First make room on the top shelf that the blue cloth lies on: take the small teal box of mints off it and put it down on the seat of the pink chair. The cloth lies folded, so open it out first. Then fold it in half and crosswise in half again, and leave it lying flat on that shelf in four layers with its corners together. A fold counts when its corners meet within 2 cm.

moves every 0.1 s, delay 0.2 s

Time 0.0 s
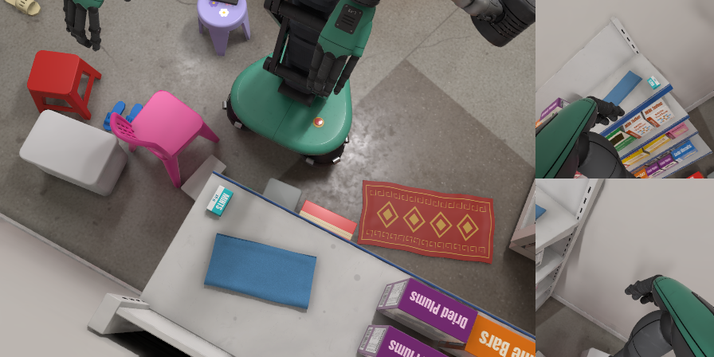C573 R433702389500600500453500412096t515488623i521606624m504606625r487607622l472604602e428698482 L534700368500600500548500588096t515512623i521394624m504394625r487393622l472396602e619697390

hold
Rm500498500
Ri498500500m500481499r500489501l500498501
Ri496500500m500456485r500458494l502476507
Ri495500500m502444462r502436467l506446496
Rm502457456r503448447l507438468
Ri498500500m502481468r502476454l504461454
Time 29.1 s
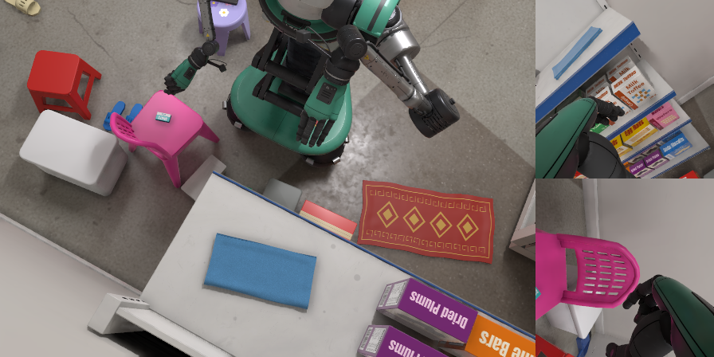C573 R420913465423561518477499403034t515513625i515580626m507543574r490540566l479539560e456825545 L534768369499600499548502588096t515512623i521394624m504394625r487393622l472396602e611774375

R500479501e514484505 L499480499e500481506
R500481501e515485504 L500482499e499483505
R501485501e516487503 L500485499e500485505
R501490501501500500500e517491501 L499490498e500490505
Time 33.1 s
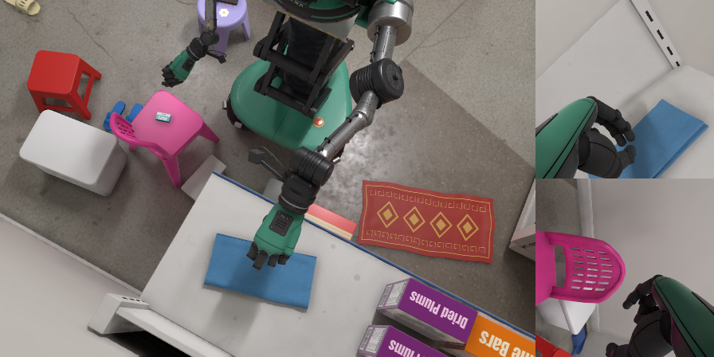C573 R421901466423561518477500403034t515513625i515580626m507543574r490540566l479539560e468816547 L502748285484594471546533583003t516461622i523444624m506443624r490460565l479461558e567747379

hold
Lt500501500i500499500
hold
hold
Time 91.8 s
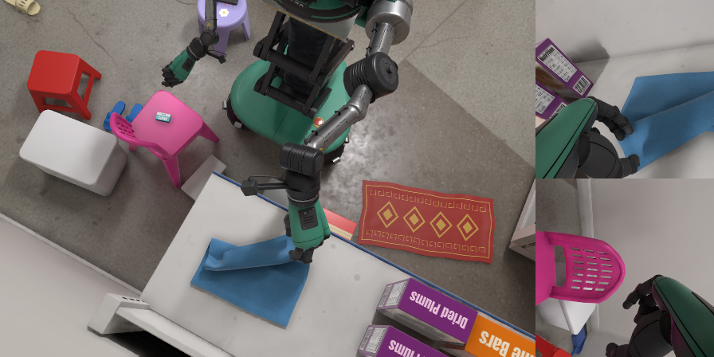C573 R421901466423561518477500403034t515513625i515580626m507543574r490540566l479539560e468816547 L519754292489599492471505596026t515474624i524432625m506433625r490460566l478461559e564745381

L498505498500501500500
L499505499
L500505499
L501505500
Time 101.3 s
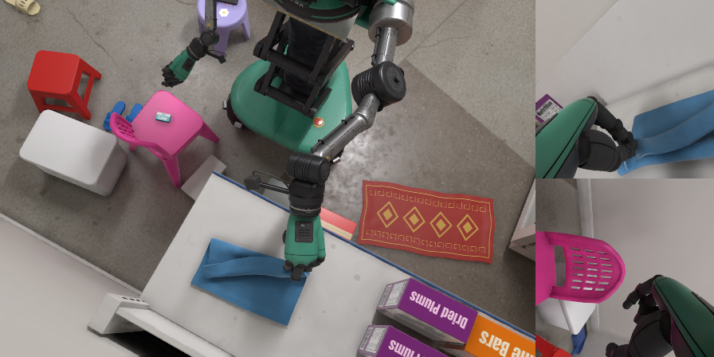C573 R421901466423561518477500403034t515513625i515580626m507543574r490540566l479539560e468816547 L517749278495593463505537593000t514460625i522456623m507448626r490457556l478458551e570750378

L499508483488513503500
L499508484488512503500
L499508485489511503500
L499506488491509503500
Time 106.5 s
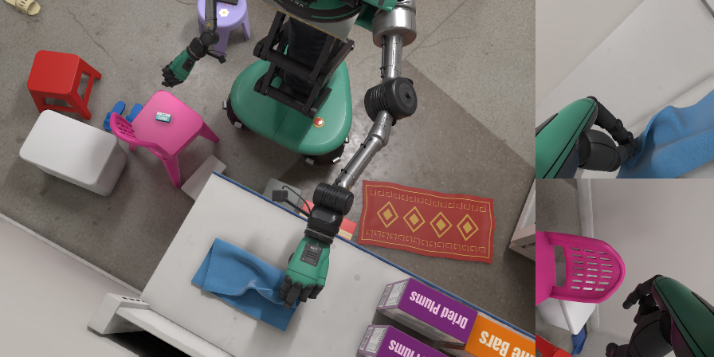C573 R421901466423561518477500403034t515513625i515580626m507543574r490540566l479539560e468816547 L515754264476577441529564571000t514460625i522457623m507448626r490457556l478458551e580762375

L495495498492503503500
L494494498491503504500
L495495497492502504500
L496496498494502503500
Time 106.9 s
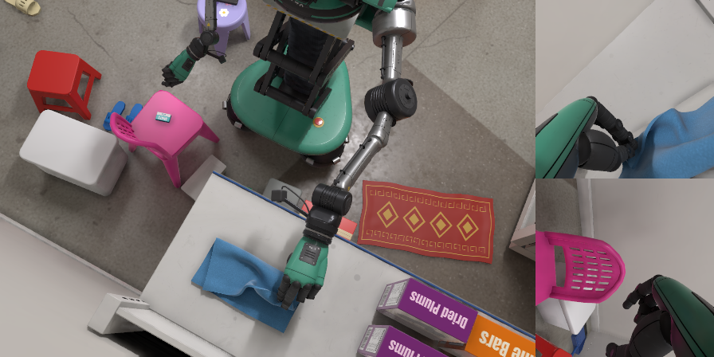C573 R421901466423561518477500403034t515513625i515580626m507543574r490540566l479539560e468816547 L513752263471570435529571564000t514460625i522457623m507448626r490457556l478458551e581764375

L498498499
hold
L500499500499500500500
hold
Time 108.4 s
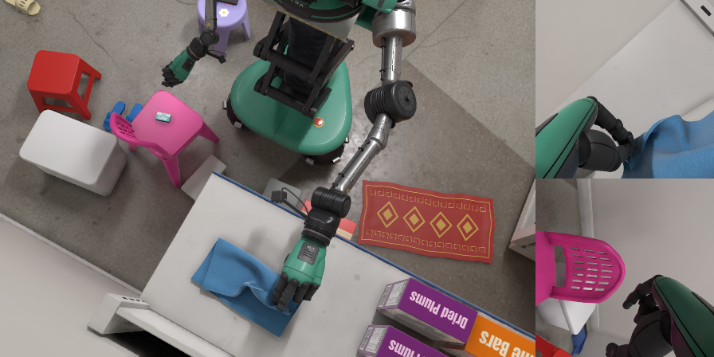C573 R421901466423561518477500403034t515513625i515580626m507543574r490540566l479539560e468816547 L512750262468564430527577558000t514460625i522457623m507448626r490457556l478458551e580765375

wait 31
Lt506465482
Lt504476489i498504498m498511493r500501502l500500501
Lt502497497i501490501m499497497r500501504l501501503
Lt501510500i502479503m500489499r500502508l501502507
Lt502512500i502484502m501489499l500502504
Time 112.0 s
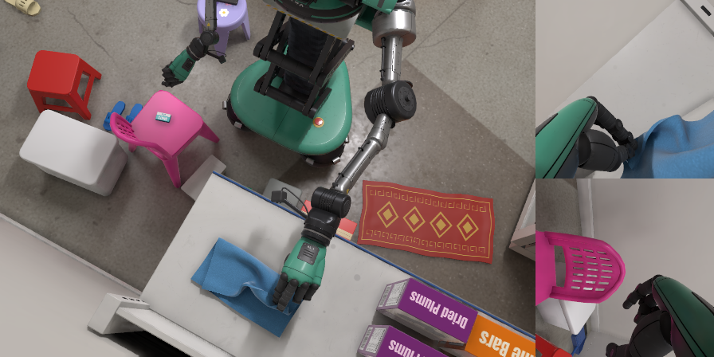C573 R421901466423561518477500403034t515513625i515580626m507543574r490540566l479539560e468816547 L512750262468564430527577558000t514460625i522456623m507447626r490458556l478458551e580765375

Lt501513501i501485501m501490500r500500504l500501502
Lt500505500i500495500m500497500r500500502l500500502
Lt500501500r500500502
hold
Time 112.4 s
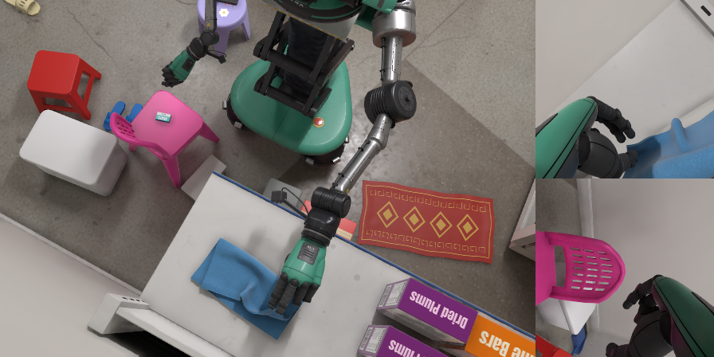C573 R421901466423561518477500403034t515513625i515580626m507543574r490540566l479539560e468816547 L512750262468564430527577558020t515471624i524437625m507434625r490459564l478461557e580765375

Ll500500501
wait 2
L500498500l501500501
L500489499
L498480500501500500500
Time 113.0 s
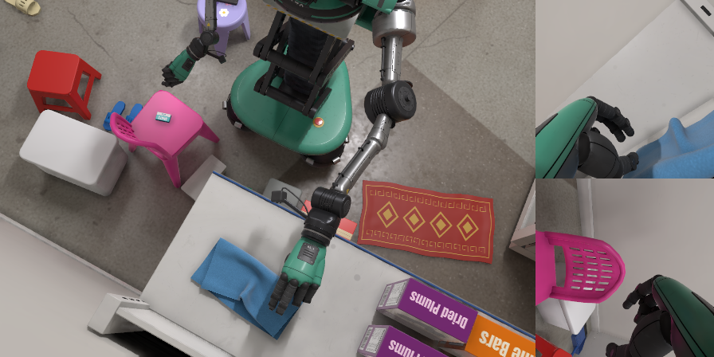C573 R421901466423561518477500403034t515513625i515580626m507543574r490540566l479539560e468816547 L512750262468564430527577558021t515471624i524435626m506435625r490460566l478461559e580765375

L492479506503500499500
L486483514506500497500
L478488524510501495500e493484503
L470493531512502495500
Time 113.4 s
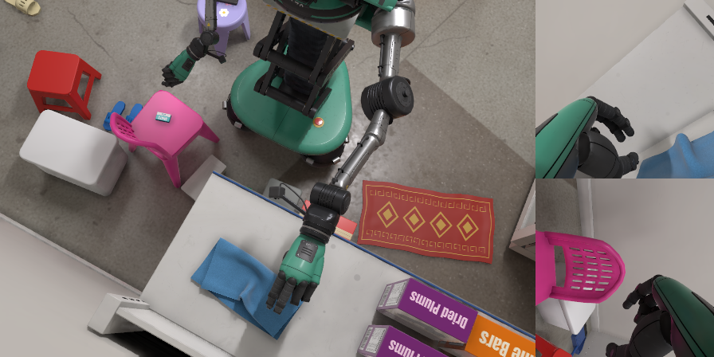C573 R421901466423561518477500403034t515513625i515580626m507543574r490540566l479539560e468816547 L510743263468567432528575560021t515471624i524435626m506435625r490460566l479461560e578761375

L464499532512503496500
L459503529510503497500
L458508524508503499500
L461511519506503500500
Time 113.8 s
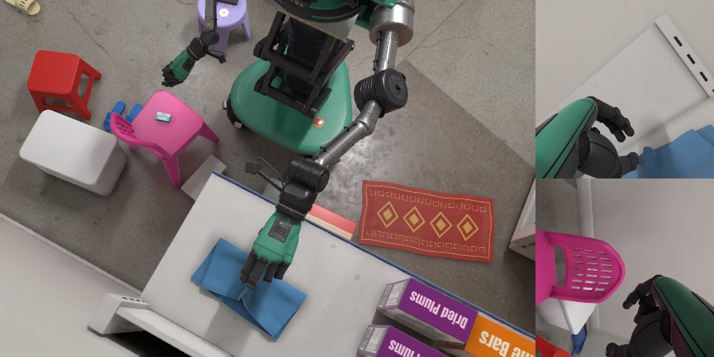C573 R421901466423561518477500403034t515513625i515580626m507543574r490540566l479539560e468816547 L496742276471578445535562570021t515471624i524435626m506435625r490460566l479461560e572755377

L472514512504502500500
L484513507502501500500
L494509503501501500500
hold
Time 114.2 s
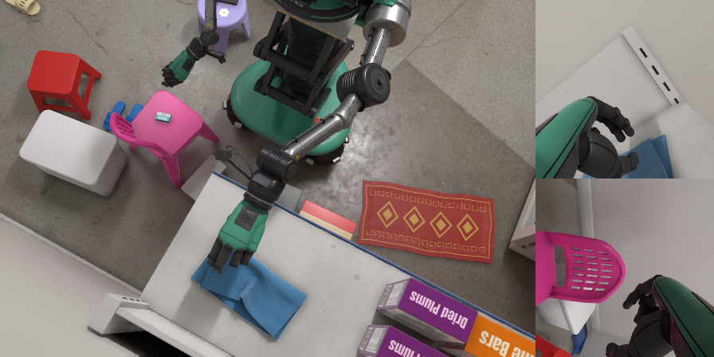C573 R421901466423561518477500403034t515513625i515580626m507543574r490540566l479539560e468816547 L482748284470583453538556574021t515471624i524435626m506435625r490460566l479461560e562754380

L500500500
hold
hold
L504501493496499501500
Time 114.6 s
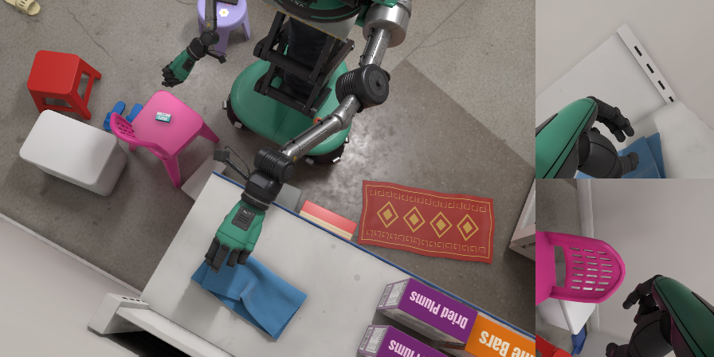C573 R421901466423561518477500403034t515513625i515580626m507543574r490540566l479539560e468816547 L481749284470583453538556574021t515471624i524435626m506435625r490460566l479461560e562755380

L509502486492499502500
L512504481490499503500
L513503479488499504500
L512505481490499503500
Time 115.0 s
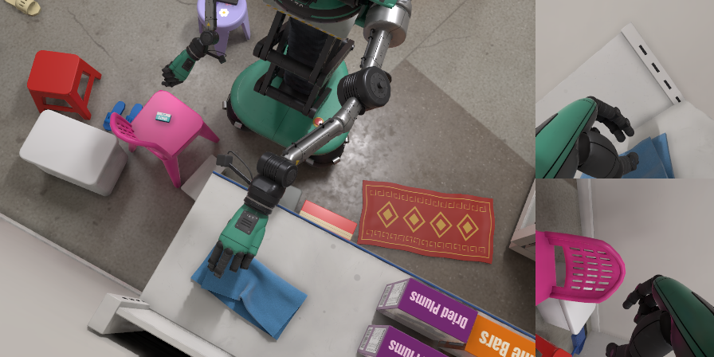C573 R421901466423561518477500403034t515513625i515580626m507543574r490540566l479539560e468816547 L483749280469579447537562570021t515471624i524435626m506435625r490460566l479461560e563756379

L511506483492500503500
L510508485494500503500
L511509487496500502500
L512506489498500501500
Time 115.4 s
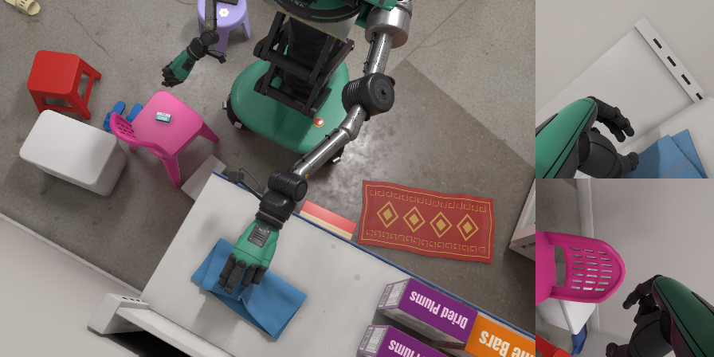C573 R421901466423561518477500403034t515513625i515580626m507543574r490540566l479539560e468816547 L488752271465568436532573560021t515471624i524435626m506435625r490460566l479461560e567761378

L513502491
L513499493
L513500493
L513500493
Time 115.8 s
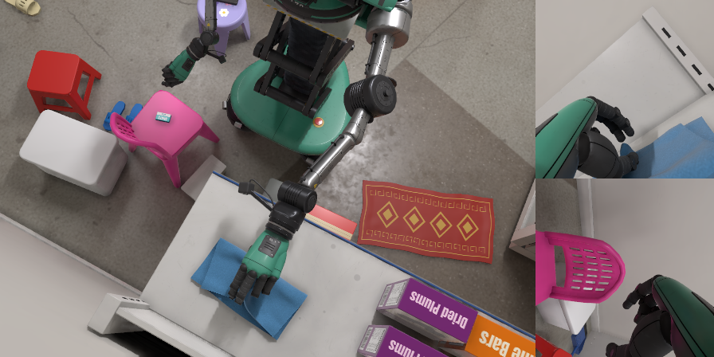C573 R421901466423561518477500403034t515513625i515580626m507543574r490540566l479539560e468816547 L493753267464567435532574559021t515471624i524435626m506435625r490460566l479461560e568762377

L513499493
L514499493
L514500493
L513500494
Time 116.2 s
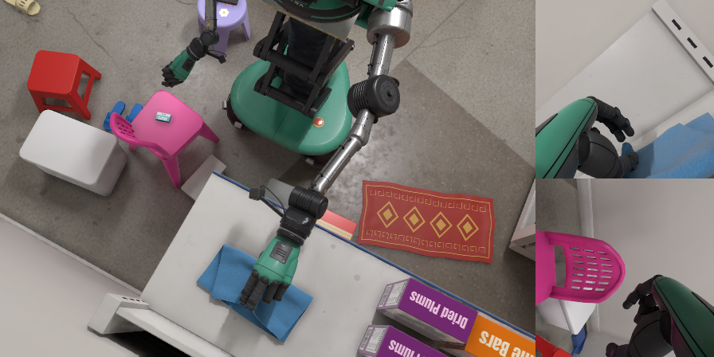C573 R421901466423561518477500403034t515513625i515580626m507543574r490540566l479539560e468816547 L498753264464567435532574559021t515471624i524435626m506435625r490460566l479461560e570761377

L511499494
L507499496
hold
L501500500
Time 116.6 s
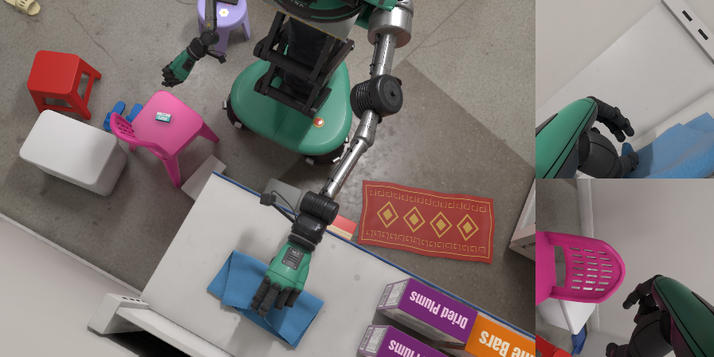C573 R421901466423561518477500403034t515513625i515580626m507543574r490540566l479539560e468816547 L504753261464567435532574559021t515471624i524435626m506435625r490460566l479461560e571761377

hold
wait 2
L499493507503500498500
L500488513507499496500e508490499
L502489514510499494500
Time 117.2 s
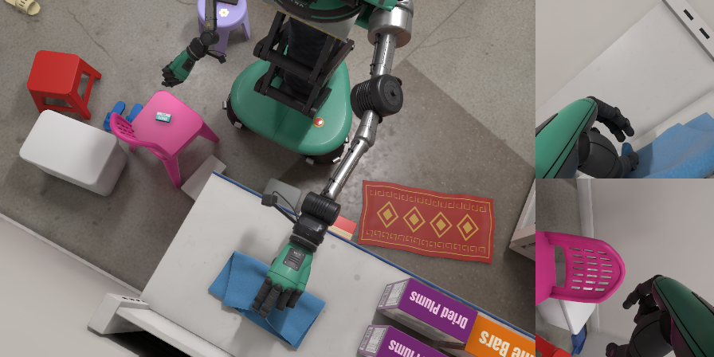C573 R421901466423561518477500403034t515513625i515580626m507543574r490540566l479539560e468816547 L504753261465568435532574560021t515471624i524435626m506435625r490460566l479461560e571761377

L504495511512500494500
L503499508511501495500
L503499506508500496500
L502500503505500497500
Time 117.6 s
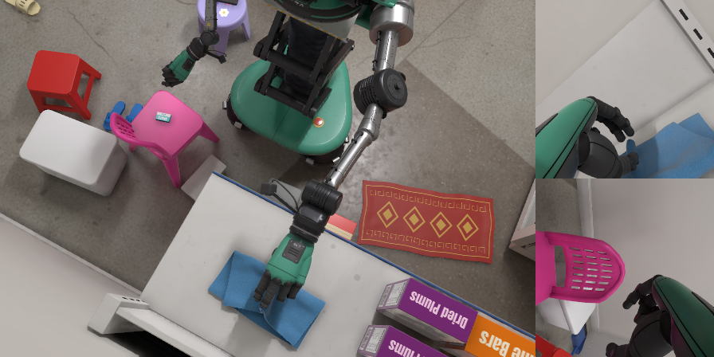C573 R421901466423561518477500403034t515513625i515580626m507543574r490540566l479539560e468816547 L505750267471580447538560570021t515471624i524435626m506435625r490460566l479461560e571754377

hold
hold
hold
L501500500
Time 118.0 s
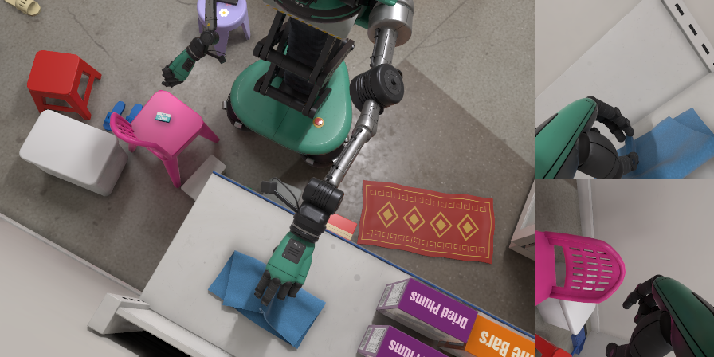C573 R421901466423561518477500403034t515513625i515580626m507543574r490540566l479539560e468816547 L506750268473583451539556573021t515471624i524435626m506435625r490460566l479461560e569752378

L501502500
L501505500
L500506500
L500505500
L500505500
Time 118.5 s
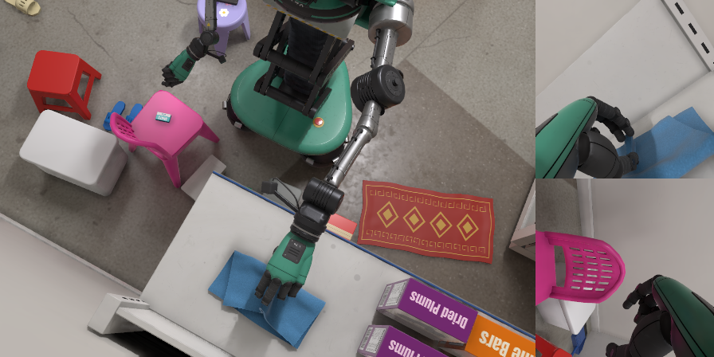C573 R421901466423561518477500403034t515513625i515580626m507543574r490540566l479539560e468816547 L506751268473583451539556573021t515471624i524435626m506435625r490460566l479461560e570753378

L501505501
L500505501
L500505500
L500505500
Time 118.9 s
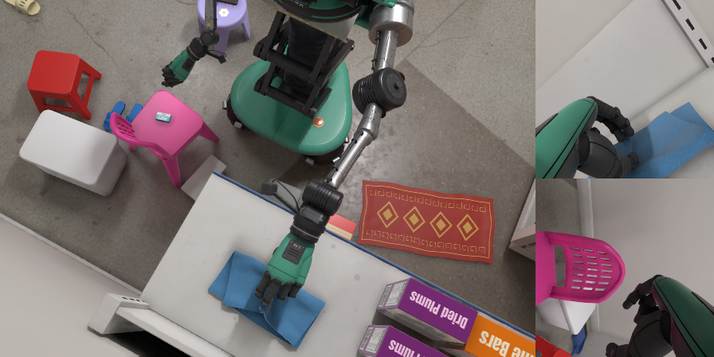C573 R421901466423561518477500403034t515513625i515580626m507543574r490540566l479539560e468816547 L506754268473583451539556573021t515471624i524435626m506435625r490460566l479461560e572755377

L500506500
L500499500
hold
hold
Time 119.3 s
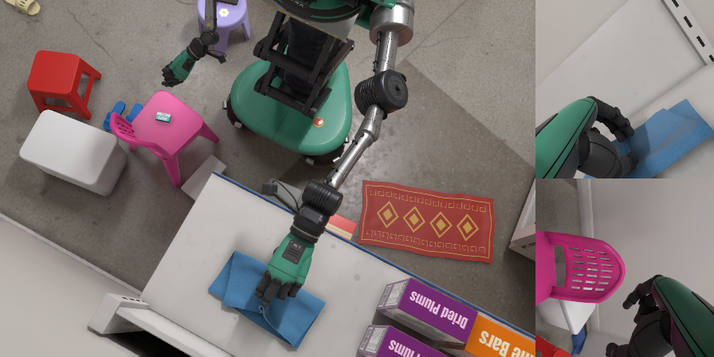C573 R421901466423561518477500403034t515513625i515580626m507543574r490540566l479539560e468816547 L506756268473583451539556573018t515469624i524435626m506435625r490460566l479461560e573756377

hold
Lt500502501
hold
L500500501
L501500509
L503501519500501500500
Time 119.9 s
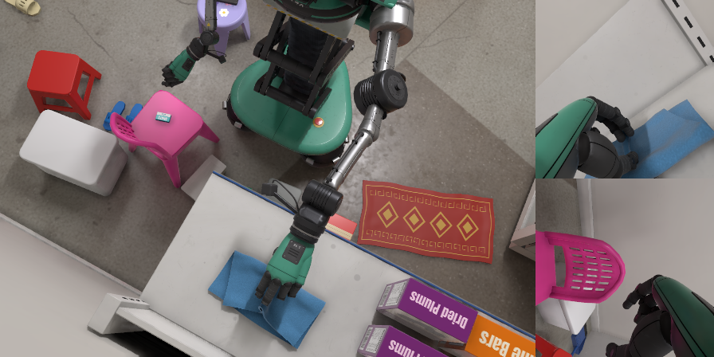C573 R421901466423561518477500403034t515513625i515580626m507543574r490540566l479539560e468816547 L506755268473583451539556573020t515470625i524435626m506435625r490460566l479461560e573756377

L505502524
L505501525
L503501525
L503501525t500503500
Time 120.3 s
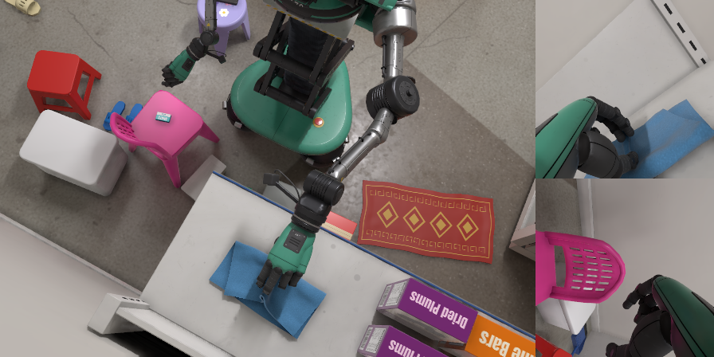C573 R421901466423561518477500403034t515513625i515580626m507543574r490540566l479539560e468816547 L507755275473583450540556572019t515470625i524435626m506435625r490460566l479461560e582761375

L503501525501501500500
L504501525
L504501525
L503501525500501499500t500504501
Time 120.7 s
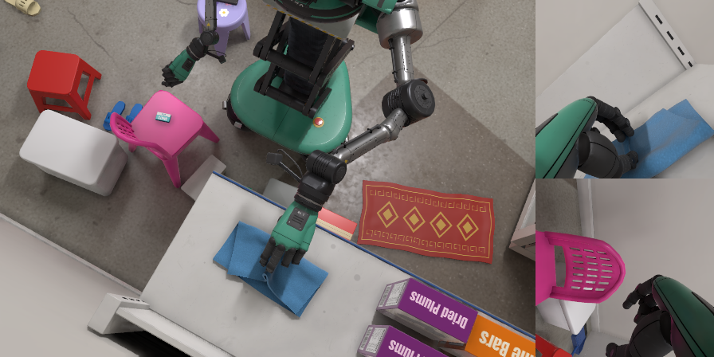C573 R421901466423561518477500403034t515513625i515580626m507543574r490540566l479539560e468816547 L509755287473582451540557572019t515470624i524435626m506435625r490460566l479461560e594767375

L503501523
L503501520501501500500
L502501512
Lt500505501
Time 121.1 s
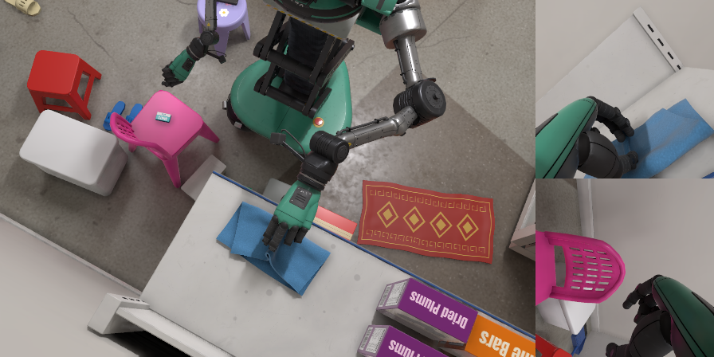C573 R421901466423561518477500403034t515513625i515580626m507543574r490540566l479539560e468816547 L510755296473582450541557572019t515470624i524435626m506435625r490460566l479461560e599768376

hold
hold
L501500502t500501500i500502500
L502498504t500494499i499504499m500503500r500500499l500500499
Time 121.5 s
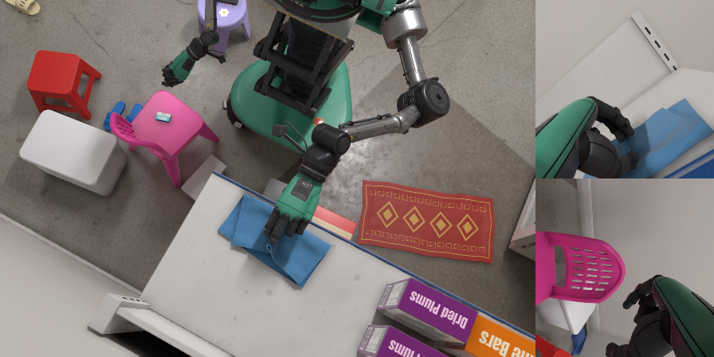C573 R421901466423561518477500403034t515513625i515580626m507543574r490540566l479539560e468816547 L511755299472583451541556572019t515469624i524435626m506435625r490460566l479461560e601769376

L502490503t501489497i499507498m500505498r500500497l500500497
L500482501t501488497i499506498m500506498
L496481501503499499500t501493498r500500497
L492486501506497498500t499509503i501495502m500497502r500500502l500500502
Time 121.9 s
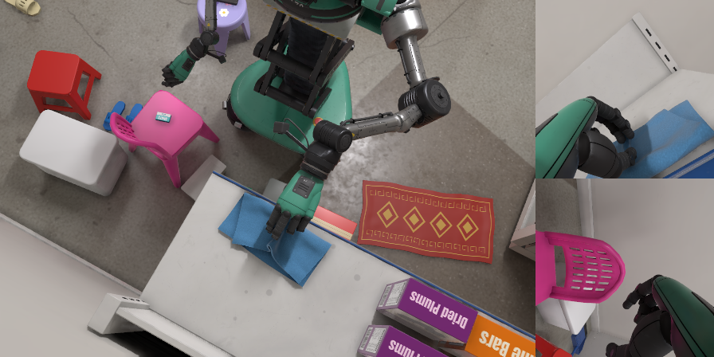C573 R421901466423561518477500403034t515513625i515580626m507543574r490540566l479539560e468816547 L511752300472583451541556572004t516460622i523442624m506440623r490460564l479460557e601768376

L489491502510495496500t499512503i501494502r500500502l500500502
L492496501
L497499501503499499500r500500502l500500501
Lr500500501
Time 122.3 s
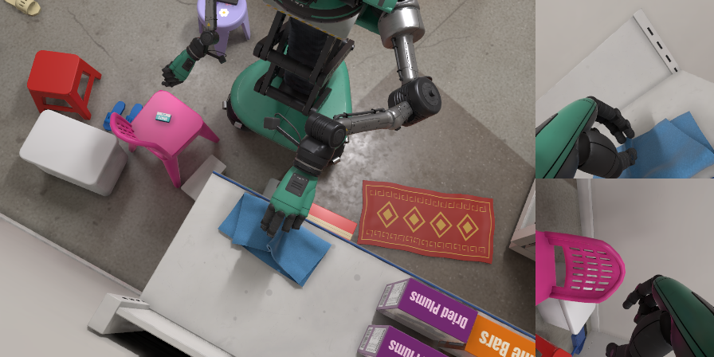C573 R421901466423561518477500403034t515513625i515580626m507543574r490540566l479539560e468816547 L508748301477588459539547579015t515467624i524438625m506437625r490460565l479461559e594763375

hold
hold
hold
L496500500503499499500
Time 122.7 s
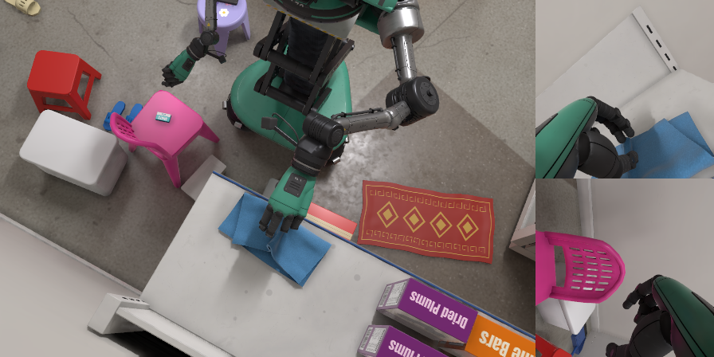C573 R421901466423561518477500403034t515513625i515580626m507543574r490540566l479539560e468816547 L508748301478589460539546580018t515470624i524437626m506437625r490460566l478461559e592762375

L493501500506497498500
L489501501510495497500
L487502502512494496500
L485502502513494495500
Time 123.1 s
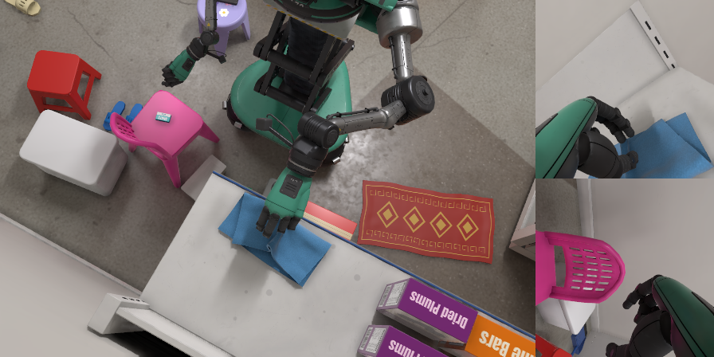C573 R421901466423561518477500403034t515513625i515580626m507543574r490540566l479539560e468816547 L506749302482593467537538585018t515470624i524437626m506437625r490460566l478461559e586759375

L485502501514493495500
L485501501513493495500
L486501502512494496500
L489501502509496497500
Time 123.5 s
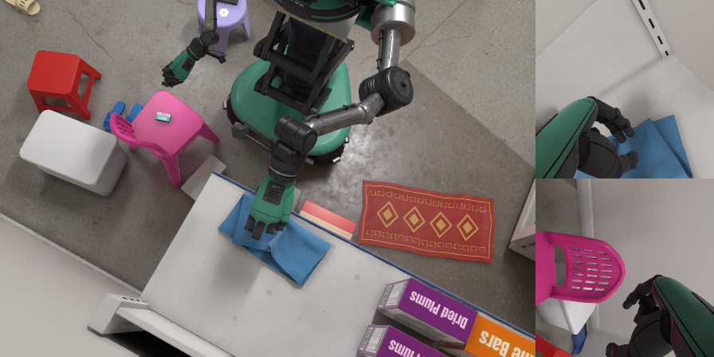C573 R421901466423561518477500403034t515513625i515580626m507543574r490540566l479539560e468816547 L500750303490598483531519593018t515470624i524437626m506437625r490460566l478461559e575752377

L493501501506497497500
L498501500503498498500
hold
hold
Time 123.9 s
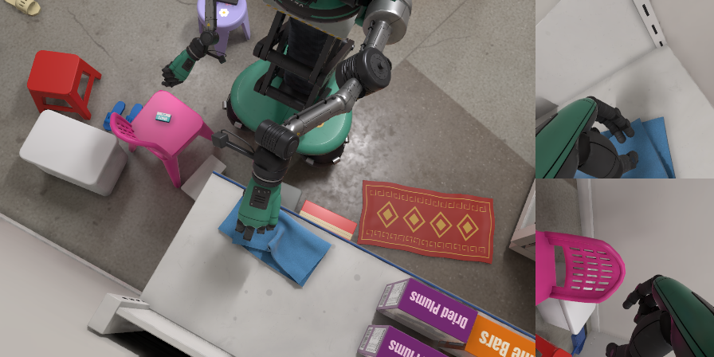C573 R421901466423561518477500403034t515513625i515580626m507543574r490540566l479539560e468816547 L496751304495600495527506596018t515470624i524437626m506437625r490460566l478461559e560743383

hold
hold
hold
L499500500
L499502499
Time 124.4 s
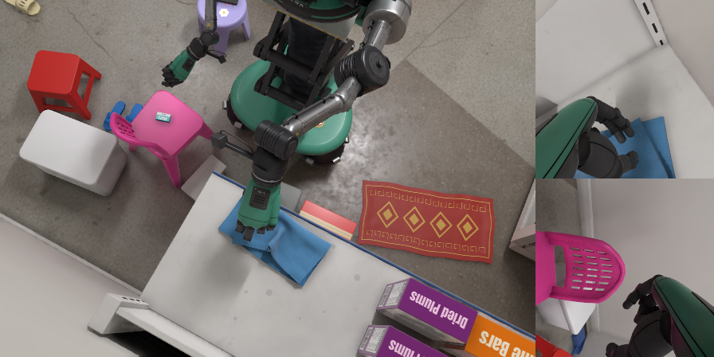C573 R421901466423561518477500403034t515513625i515580626m507543574r490540566l479539560e468816547 L497751304495600495526506596018t515470624i524437626m506437625r490460566l478461559e559743384

L499504499
L499505499
L499505498
L499505498
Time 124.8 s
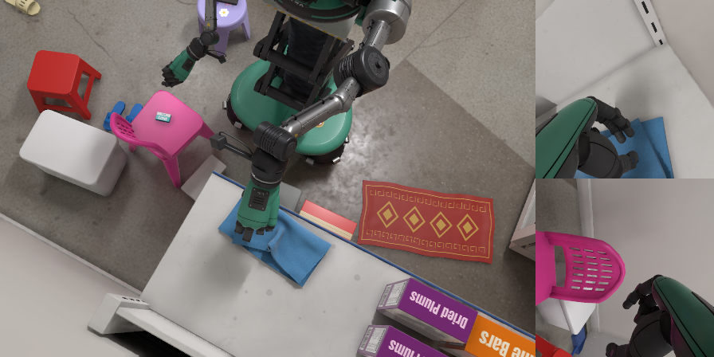C573 R421901466423561518477500403034t515513625i515580626m507543574r490540566l479539560e468816547 L496752304495600495526506596018t515470624i524437626m506437625r490460566l478461559e559743384

L499504499
L498504499
L499504499
L499505500
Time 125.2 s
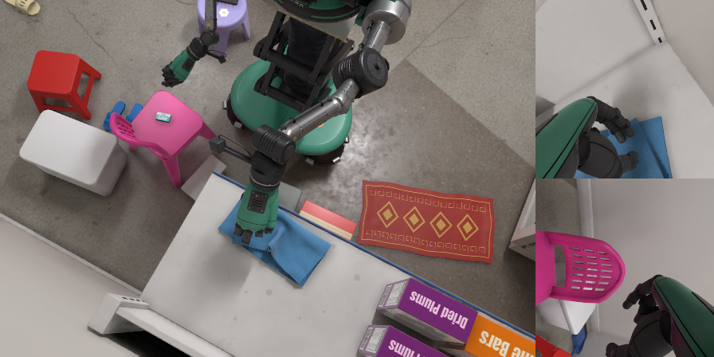C573 R421901466423561518477500403034t515513625i515580626m507543574r490540566l479539560e468816547 L496755303495600495526506596018t515470624i524437626m506437625r490460566l478461559e559744383

L500504500
L500504500
L500505500
L501506500
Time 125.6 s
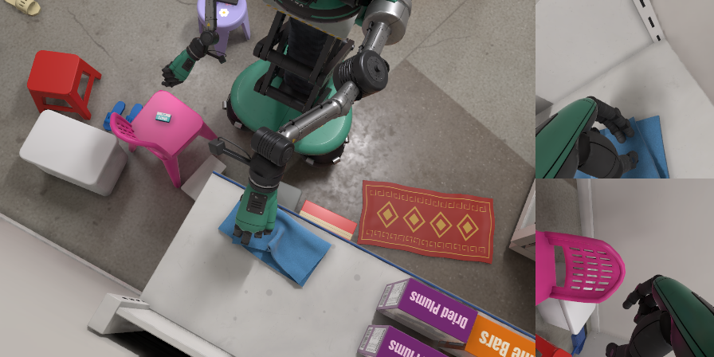C573 R421901466423561518477500403034t515513625i515580626m507543574r490540566l479539560e468816547 L495756303495600495526506596018t515470624i524437626m506437625r490460566l478461559e559746383

L501506500
L500499500
L500499499
hold
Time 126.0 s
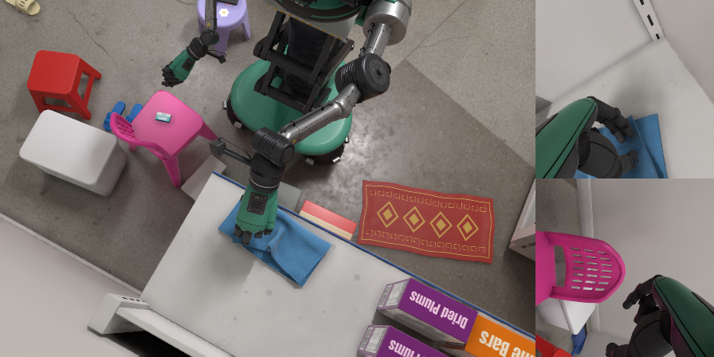C573 R421901466423561518477500403034t515513625i515580626m507543574r490540566l479539560e468816547 L495758303495600495526506596017t515469624i524437626m506437625r490460566l478461559e561747382

hold
Lt499500501
hold
Lt499498500i500504500m500503500
Lt500494500i500506500m500505500
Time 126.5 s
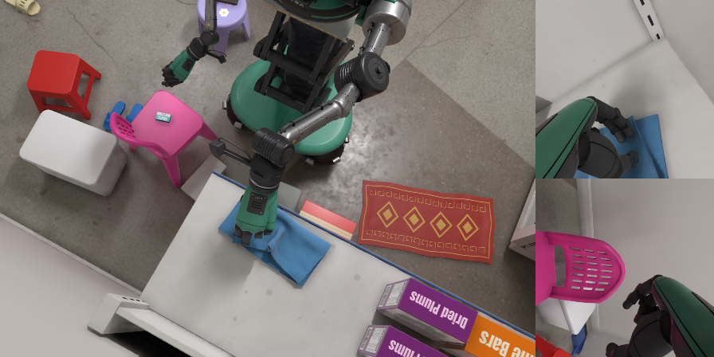C573 R421901466423561518477500403034t515513625i515580626m507543574r490540566l479539560e468816547 L495757303495600495526506596017t515469625i524437626m506437625r490460566l478461559e560747382

Lt500494500
Lt500494500i500506500m500505500
Lt500494500i500506500m500505500
Lt500493500i500507500m500505500
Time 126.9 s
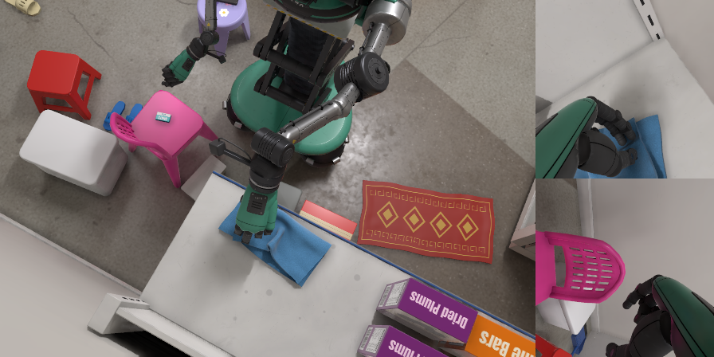C573 R421901466423561518477500403034t515513625i515580626m507543574r490540566l479539560e468816547 L495757303495600495526506596008t515465625i524442626m506441625r490460566l478461559e560747382

Lt500493499i500507499m500506500
Lt500492499i499508498m500506500
Lt500495499m500507499
Li499504499
